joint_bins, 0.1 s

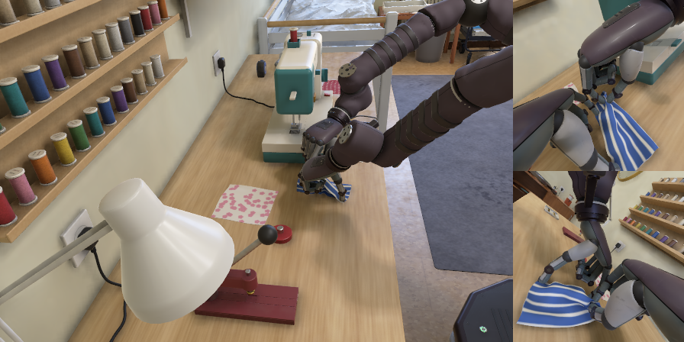R joints 21 54 30 78 24 21 -92, 746 -102 44, 28 25 -93, 53 76 37, 0, tips 15 36 139, 16 50 140, 7 37 65, -9 36 57, -23 35 52. L joints -15 58 -2 91 -81 1 73, 719 -51 14, -7 -20 -98, -94 34 0, 60, tips 14 11 139, 16 -94 140, 7 -35 80, -9 -33 71, -22 -32 62. Torso joints 461. Camera 677 841 674, 20 -81 -55, -98 -19 -8

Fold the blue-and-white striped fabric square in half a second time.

128 128 128 128 128 128 128 0 128 128 128 128 128 128 128 128 128 128 128 128 128 128 128 125 128 127 127 148 129 110 136 128 128 128 129 127 129 128 128 128 128 128 128 128 128 128 128
